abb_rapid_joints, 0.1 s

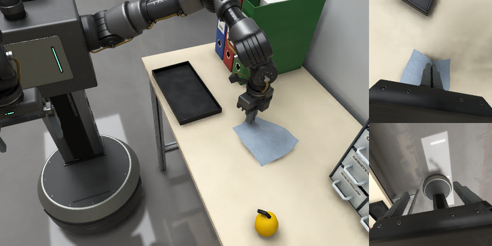R joints 149 -12 -135 78 -38 68 -172, 506 14 250, 0 0 -100, 0 -100 0, 110. L joints -37 123 16 82 -67 28 122, 457 630 37, 0 1 -100, -31 95 1, 2. Torso joints 590. Camera 1011 196 769, -62 22 -75, 34 94 0
T_ROB_R: MoveAbsJ [149.3,-11.5,-135.5,78.1,-38.2,67.6,-172.0], vmax, fine, tool0;
T_ROB_R: g_MoveTo 110.0;
T_ROB_L: MoveAbsJ [-37.2,122.8,16.0,82.5,-67.4,28.0,121.6], vmax, fine, tool0;
T_ROB_L: g_MoveTo 2.4;
Set_torso [590.4];

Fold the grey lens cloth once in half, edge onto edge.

T_ROB_R: MoveAbsJ [149.2,-11.6,-135.5,78.0,-38.2,67.6,-172.0], vmax, fine, tool0;
T_ROB_L: MoveAbsJ [-34.3,119.4,16.8,91.8,-68.2,23.1,127.5], vmax, fine, tool0;
T_ROB_L: g_MoveTo 5.1;
